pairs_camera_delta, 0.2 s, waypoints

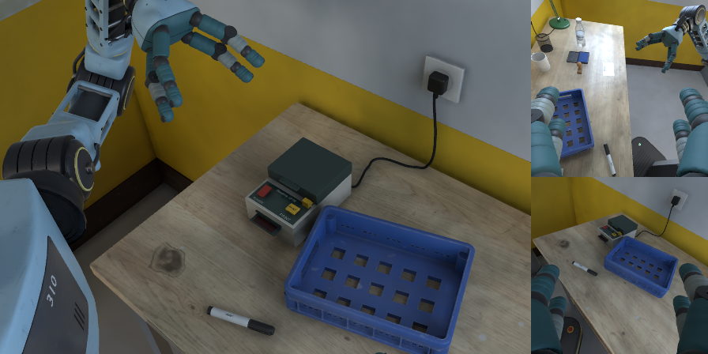R 61 226 608, 3 -33 94, 97 -22 -11, 112, tips 19 -66 131, 19 66 131, -19 66 131, -19 -66 131. L -68 -116 713, 59 81 -9, -70 45 -55, 112, tips 19 66 131, 19 -66 131, -19 -66 131, -19 66 131. Camera 963, -9 -69 -72

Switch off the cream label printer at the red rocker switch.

R: position x=+1 y=+0 z=+0 | L: position x=-1 y=+0 z=+0
